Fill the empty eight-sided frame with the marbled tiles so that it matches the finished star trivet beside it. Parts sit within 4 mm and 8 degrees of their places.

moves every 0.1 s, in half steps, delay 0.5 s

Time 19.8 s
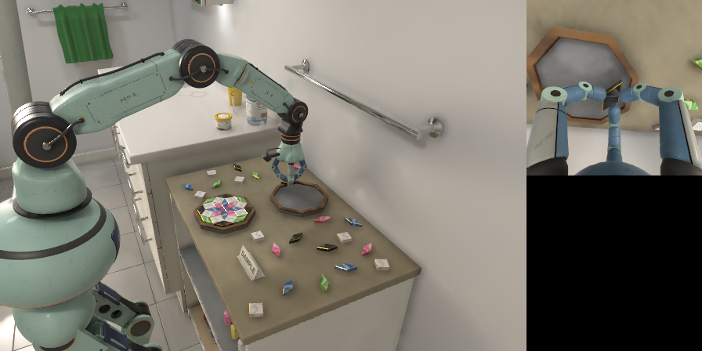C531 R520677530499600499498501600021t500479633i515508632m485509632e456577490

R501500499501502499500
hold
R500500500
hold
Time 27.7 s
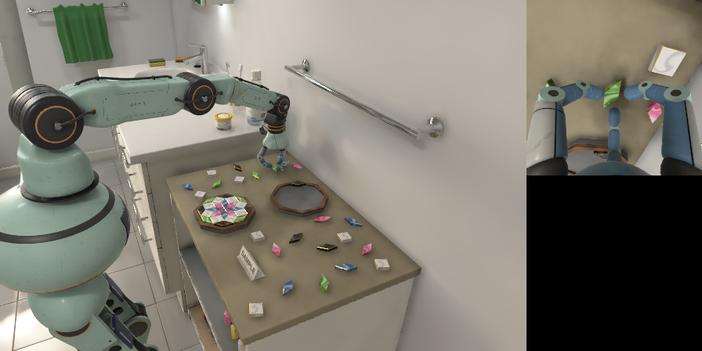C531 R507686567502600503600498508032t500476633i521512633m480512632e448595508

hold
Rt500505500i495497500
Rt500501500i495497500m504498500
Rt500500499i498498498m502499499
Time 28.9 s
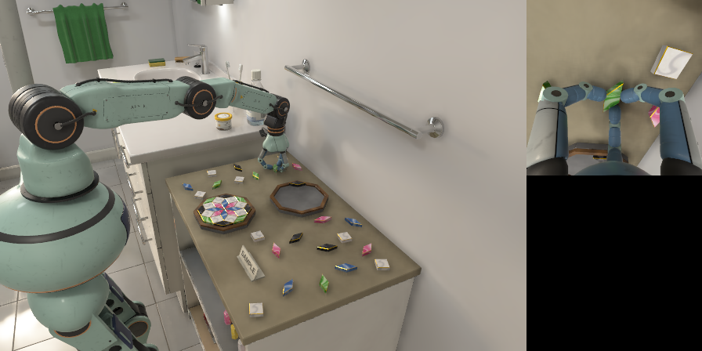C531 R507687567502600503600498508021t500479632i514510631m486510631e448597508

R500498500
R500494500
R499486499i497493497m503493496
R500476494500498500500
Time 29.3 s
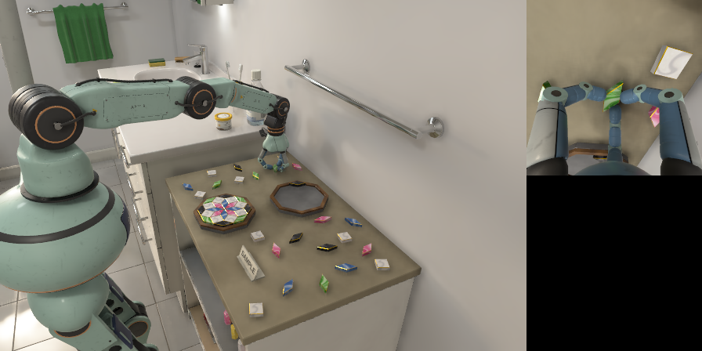C531 R507687567502600503600498508020t500479633i513510632m486510632e448597508

R508468488499494499500
R520468475499486499500
R533470460499478499500
R546478440499466499500t500507496i498494497m502494497
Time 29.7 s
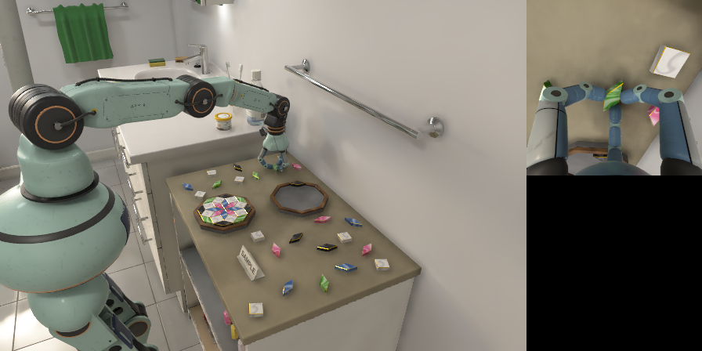C531 R507686567502600503600498508020t500479633i513510632m486510632e448594508

R554486422497458500500
R562492416499454499500
R569496412498450496500i499493498
R566500414498452496500
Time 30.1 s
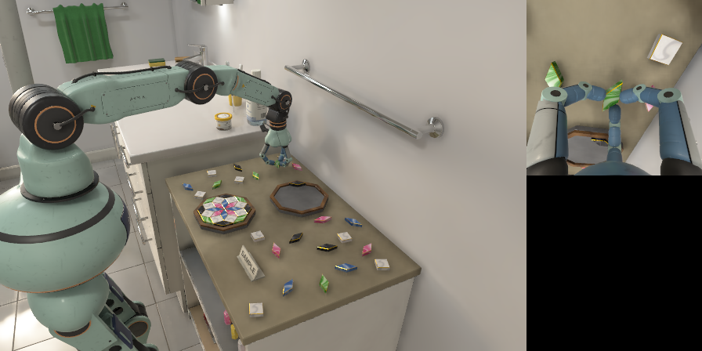C531 R512679562503600502598497519020t500479633i513509632m486509632e451584506

R561504423497458497500
R548508438499468499500
R533510457499478499500
R517508478
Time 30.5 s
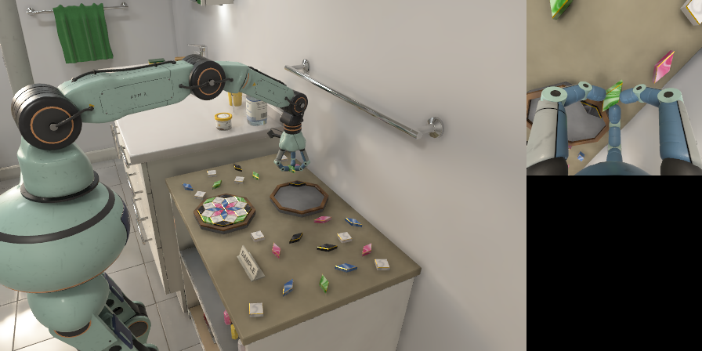C531 R525677544504600503586496551020t500479633i513509632m486509632e458579496

R507506493500496500500
R501504499
R501504499
hold
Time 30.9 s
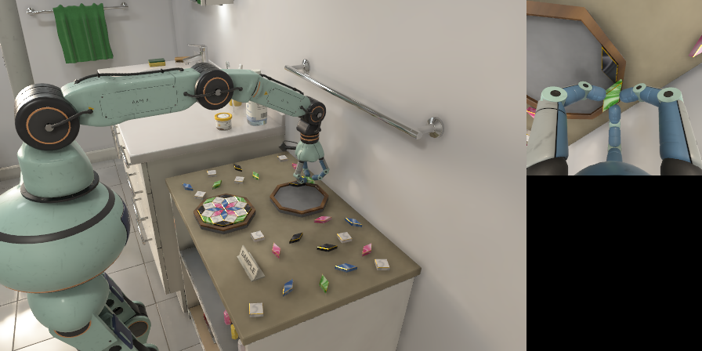C531 R536678530504600503570495571021t500478633i514509632m486509632e463584489

hold
hold
hold
R504500498501502499500
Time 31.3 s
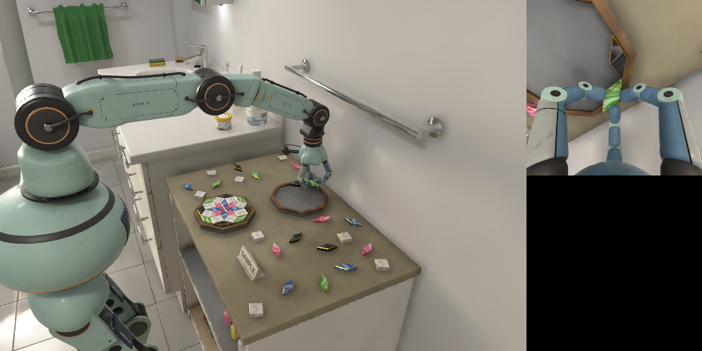C531 R537679529504600503569495573021t500478633i514509632m486509632e463586488

R506500497501504499500
R504502498
R501504499
R501506499
R501508499t500508496i498494497m501494498
R501510499
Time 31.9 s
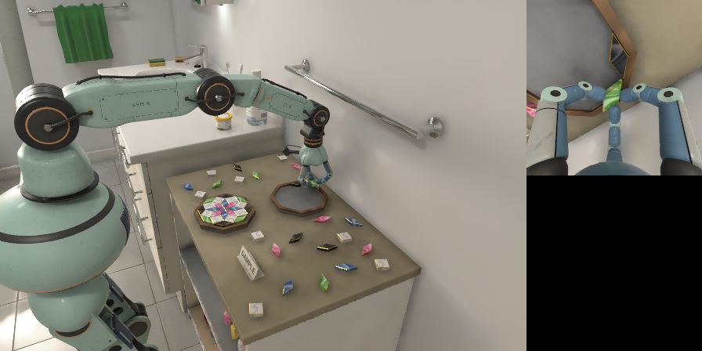C531 R538679529505600503570494572021t500478633i514509632m486509632e464586488

R503510500
R501508501
R500508500
R500504503
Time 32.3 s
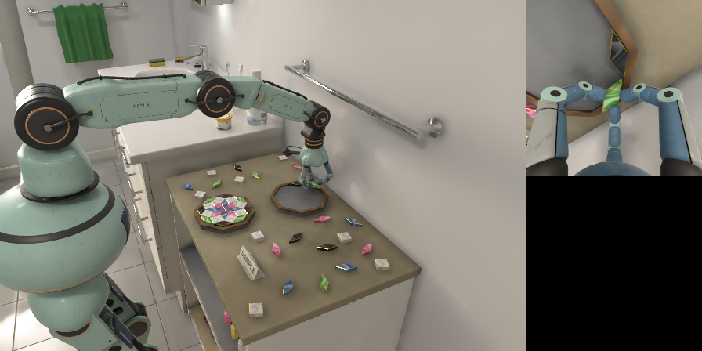C531 R538681528505600503570494571021t500478633i514509632m486509632e464588487

R500502503
R502500504
R503500506
hold
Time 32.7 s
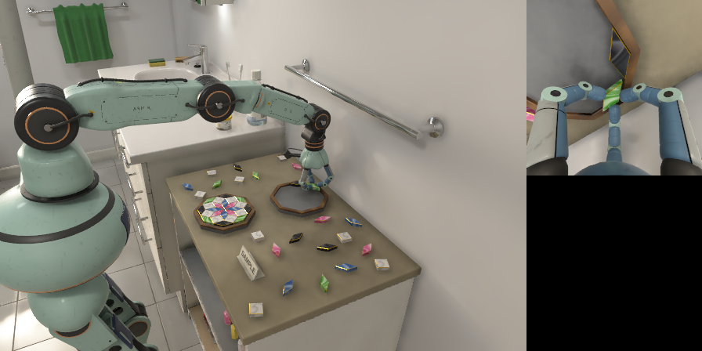C531 R538683528505600503570494571021t500479633i514509632m485509632e464591487

hold
hold
hold
hold
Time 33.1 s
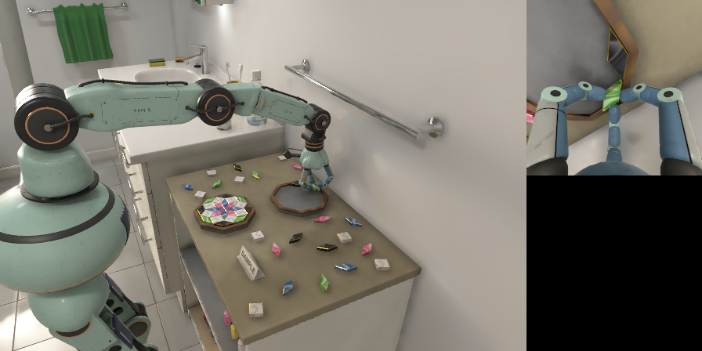C531 R539683529505600503570494571021t500478633i514509632m485509632e463594488

R501498501
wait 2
R501498501t500506496i498496498m502496498
R501496501t500502498i499499499m501499499
Rt500499500i501501500m499501500
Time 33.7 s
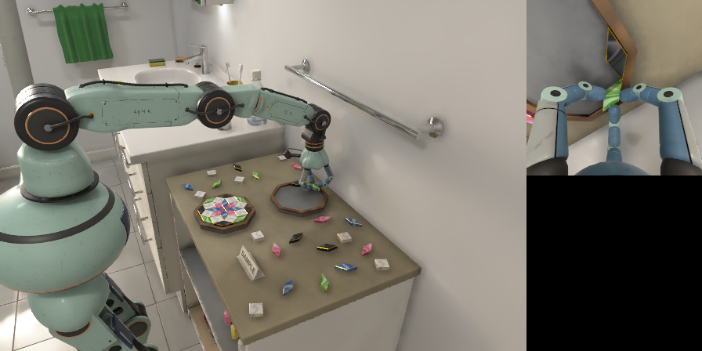C531 R539683529505600503570494571021t500478633i514508632m485509632e463595488

R500498500t500497500i503502500m497502500
R500494500t500495500i505503500m495503500
R500488500500498500500t500496500
R489484501499492501500t500499500i504502500m497502500
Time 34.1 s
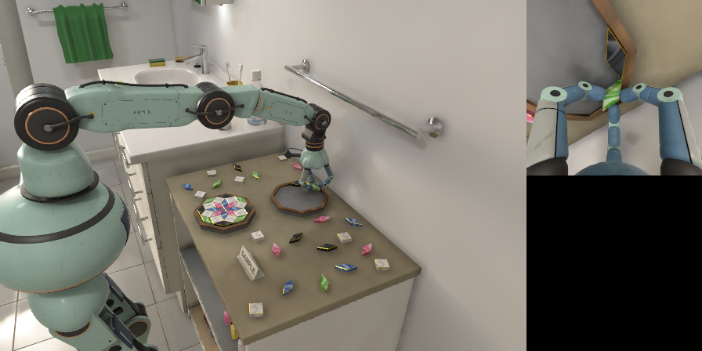C531 R539682529505600503570495571021t500478633i515508633m485509632e463595488

R472478501499482501500t500502500m498501500
R444478506499464501500i502501500
R414480509499448501500
R393486511499436501500
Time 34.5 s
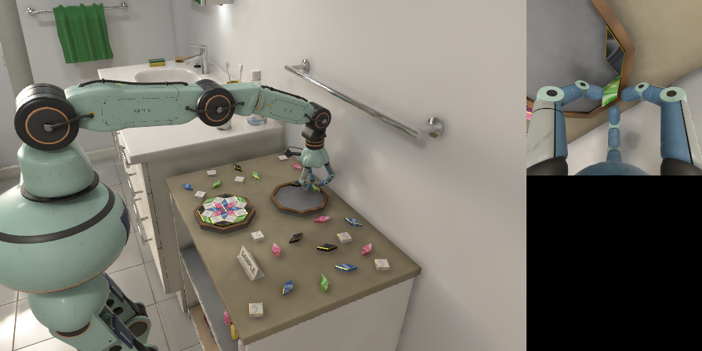C531 R539681530505600503570494572030t500473633i518511632m481511632e463592488

R382494512497428503500
R376500512496424502500
R375502511496424502500
R375500511497424503500
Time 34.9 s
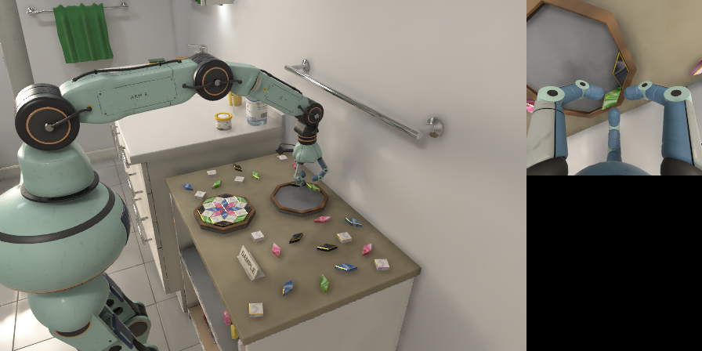C531 R527677531504600504549495587032t500475633i521512633m479512632e461569490

R377500510497424503500
R382500512496424502500
R387504514496426502500
R390512514496428502500
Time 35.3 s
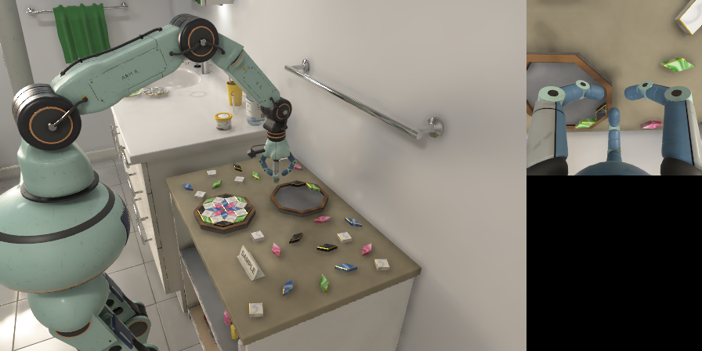C531 R500676533502600503494497600033t500475633i521512633m479512632e452550495

R394520512497434500500
R417522511497450500500
R442524510499466501500
R471520506500482500500
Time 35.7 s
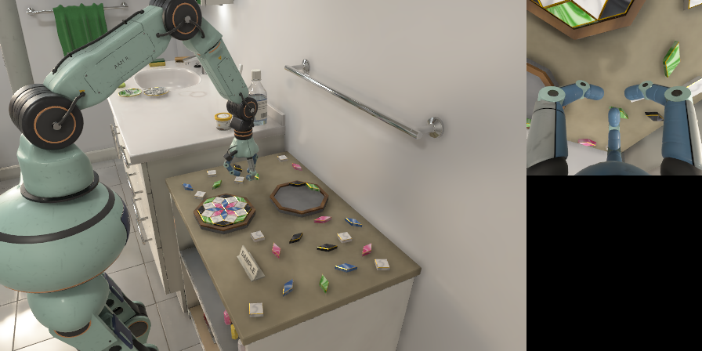C531 R474676536500600501440499580033t500475633i521512633m479512632e441541500

R490514502500492500500
R500510500
R500506500
hold
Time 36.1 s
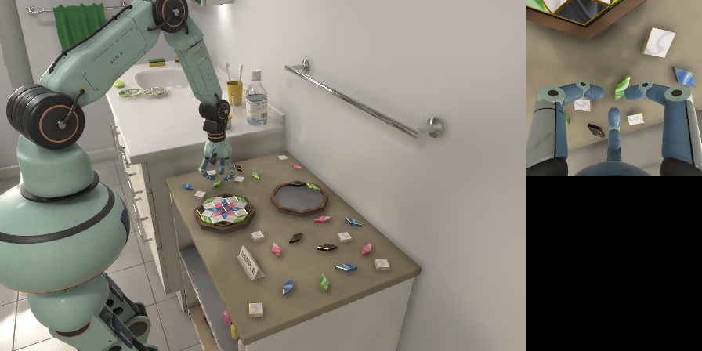C531 R456681538500600500414501551033t500475633i521512633m479512632e434540507

hold
hold
R501506501
R502514504500502500500
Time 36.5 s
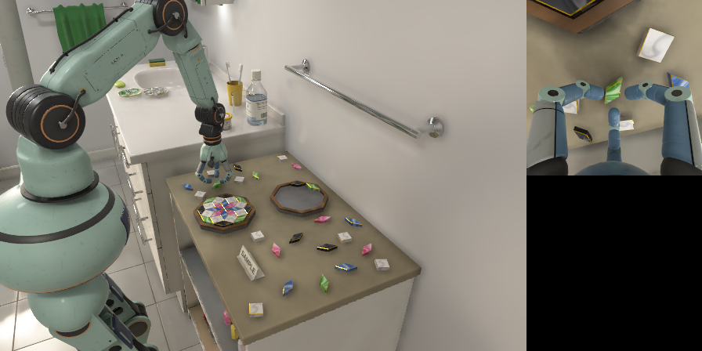C531 R454683539500600499412501547033t500475633i521512633m479512632e433542508

R502518504
R500516500
R499512499
R500508500
hold
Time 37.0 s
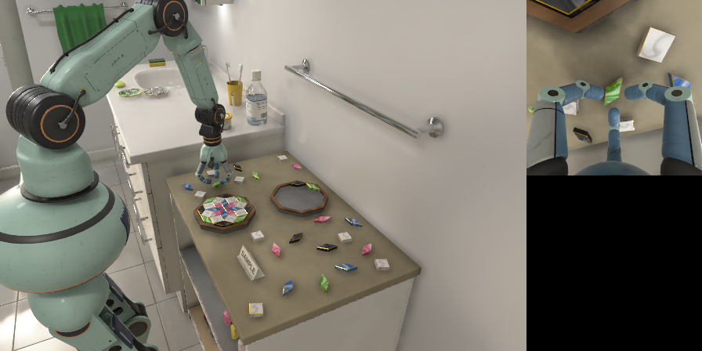C531 R455685539500600499412501548033t500475633i521512633m479512632e434543509

hold
Rt500505500i496498500m504498500
hold
Rt500505500i496498500
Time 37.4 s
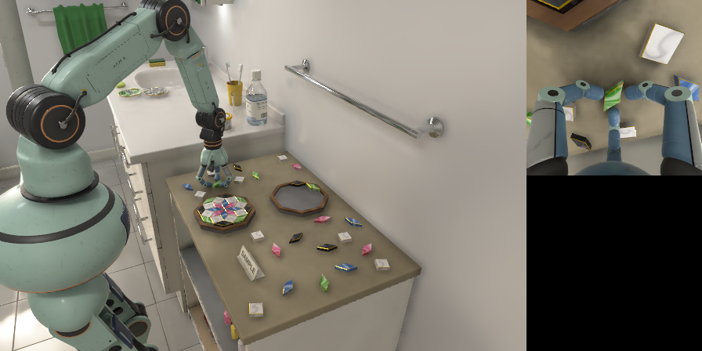C531 R454687539500600499412501548033t500475633i521512633m479512632e434545510

Rt500503500i496497500m504498500
Rt500499499i499499499m501499499
Rt500501498i496497497m504497498
Rt500504497i493496495m506496496
Rt500505497m506496496
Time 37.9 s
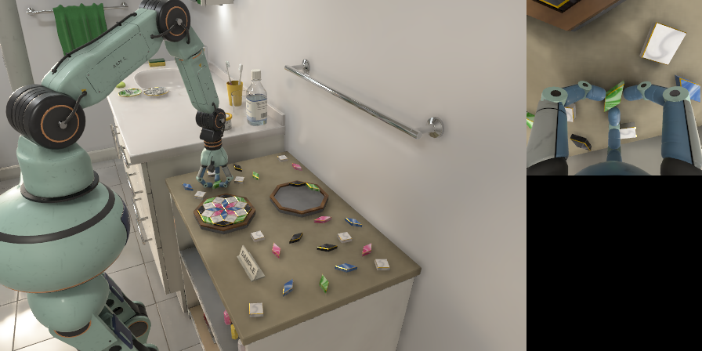C531 R455687539500600500412501548025t500480633i518511633m482510632e434545510

Rt500506497i494495496m506496496
Ri495495497
R501492501i496494497m504495497
R503484500
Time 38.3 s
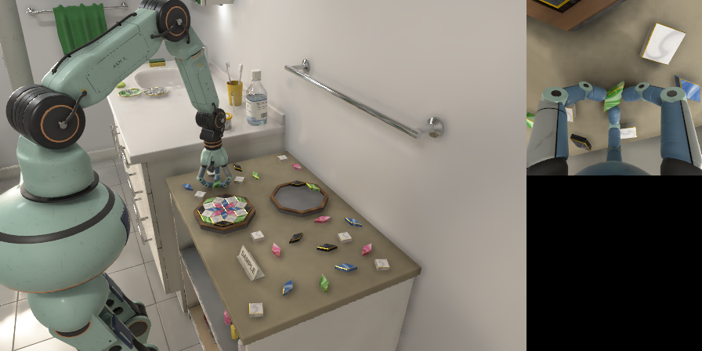C531 R455687539500600499412501548023t500479632i516510632m484509632e434545510

R508474497
R518466492500502500500
R543464488500506500500
R570466485500508500500i497493497m502494498
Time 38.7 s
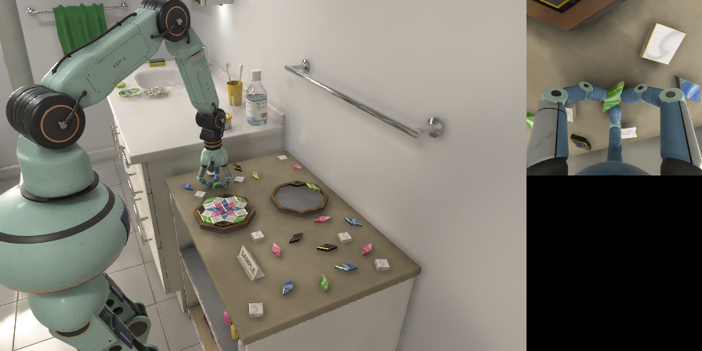C531 R455687539500600499412501548021t500479632i515510632m486510631e434545509

R597478480499512501500
R615488474500516500500
R623496477500516500500
R624498480500516500500
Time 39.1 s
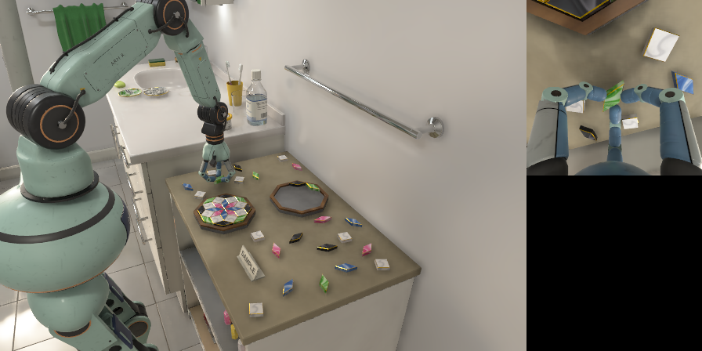C531 R460680538501600500413501550021t500479632i514510632m486510631e435540506

R616504478500516500500
R609508477500516497500
R588510480500512497500
R563510487500508497500
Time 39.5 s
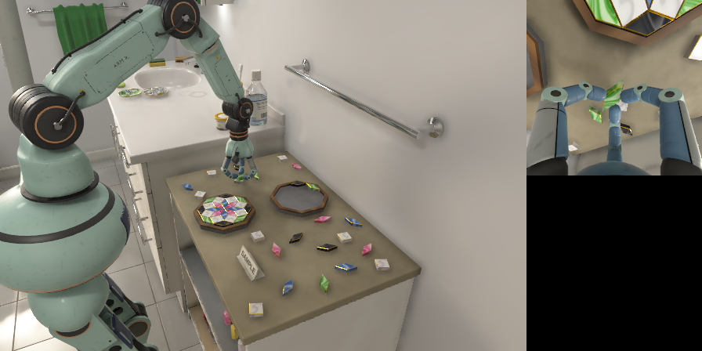C531 R484676533500600500419500559021t500479632i514510632m486509632e446544498

R535510494i498493497m501494497
R515508498
R506506500
hold
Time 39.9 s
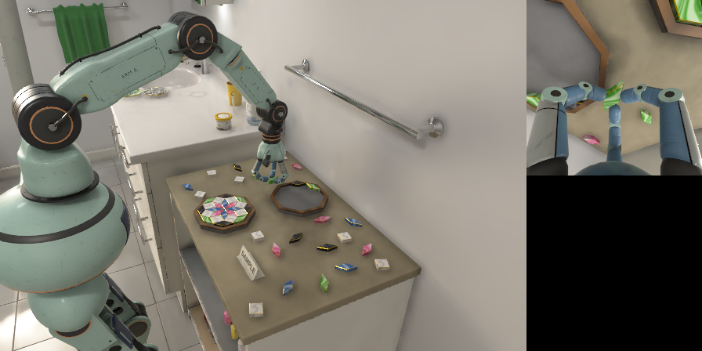C531 R507678528499600500426500568021t500479632i514510632m486509632e455555493

hold
R499500501
hold
hold
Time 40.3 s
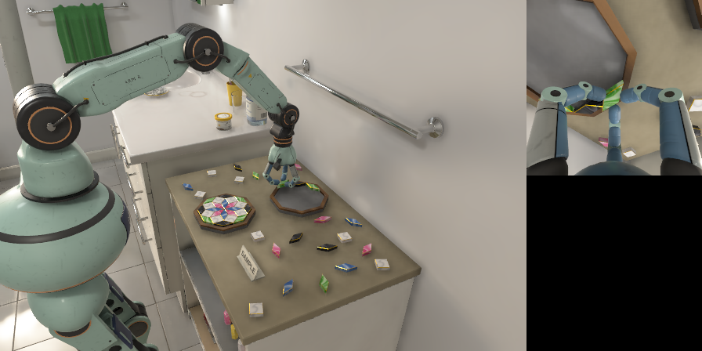C531 R512680528500600499427501569021t500479633i515509632m485509632e457560492

hold
hold
R501502501
R503506503500498500500
R501508501
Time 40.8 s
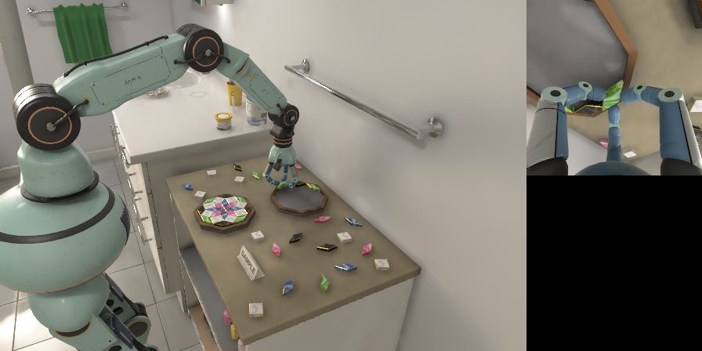C531 R512680528501600499427501569021t500479633i515509632m485509632e457560492

R501508501500498500500
R501508501
R501510501
R501510501
R501508501
R499504501
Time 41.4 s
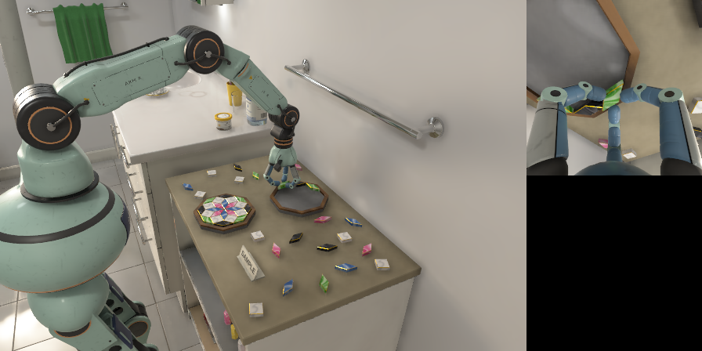C531 R512681528501600499427501568021t500479633i515509632m485509632e458561492

R497502503
R496500504
R496498504
R497498503
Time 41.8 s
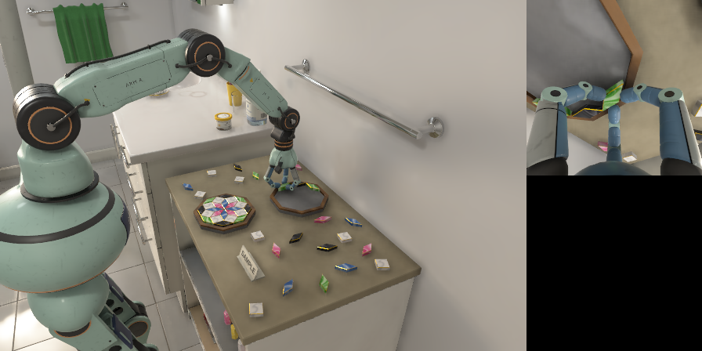C531 R513683528500600499426501568021t500479633i515509632m485509632e458563493

hold
hold
Rt500504498i499497499m501497499
Rt500501500i500501500m500501500
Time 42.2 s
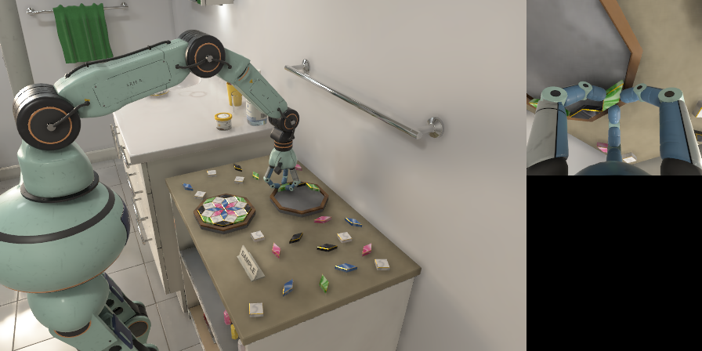C531 R512683529501600499426501568021t500479633i515509632m485509632e458563493

R499498501t500498500i502501500m498501500
Rt500496500i504502500m496502500
R499494501
R500488497500502500500t500500499i501500500m499500500
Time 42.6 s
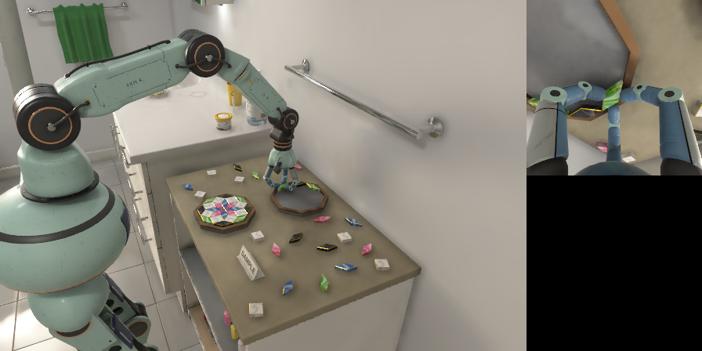C531 R512683529501600499426501568021t500478633i515509632m485508631e458563493

R503480484500508500500t500500499i503502500m497502500
R504478466500516500500t500501500m498502501
R505478435500530500500m498502501
R509482406500544500500m499501501
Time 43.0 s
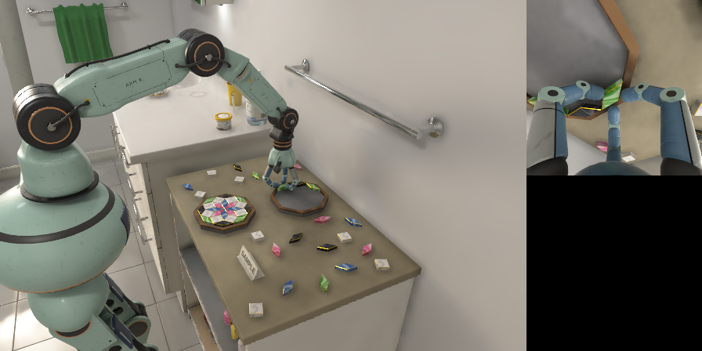C531 R512683529501600499426501568028t500475633i518510632m482510632e457562493

R512490382501556501500
R513498372500560503500
R517502370499562501500
R519504377497562500500
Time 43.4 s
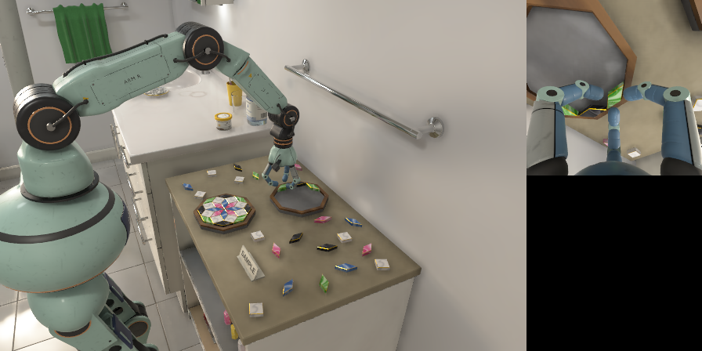C531 R513678522501600500436501577032t500475632i520512632m480511632e458556489

R518510379497562500500
R517518386500556500500
R512522412500544500500
R511522440500532500500
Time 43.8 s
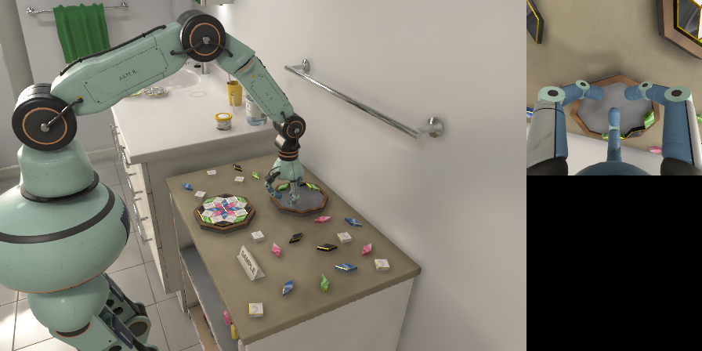C531 R516677494500600500476500597032t500475633i521512632m479512633e462549474

R507518468499518499500
R504514487
R501508499
R500504500
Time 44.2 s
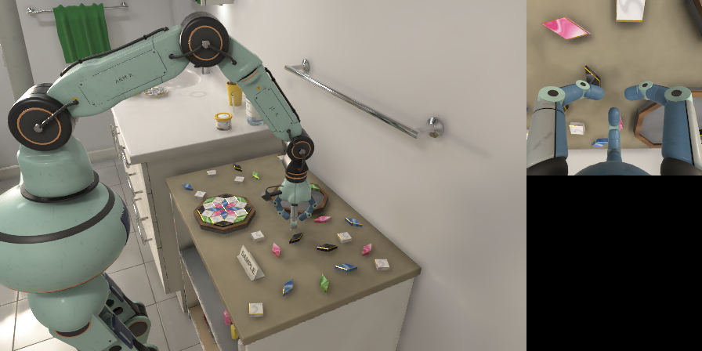C531 R519680470500600500518500598032t500475633i521512632m479512633e467549461

hold
hold
hold
R499506499500504500500
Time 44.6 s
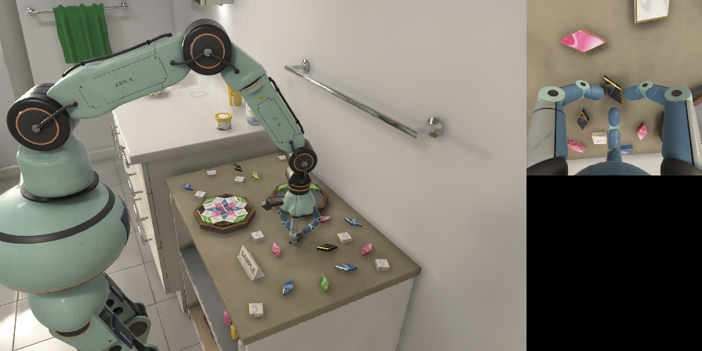C531 R521683466500600500525500597032t500475633i521512632m479512633e468552459

R497512497
R497516497500502500500
R499514499
R500510500
R501506501
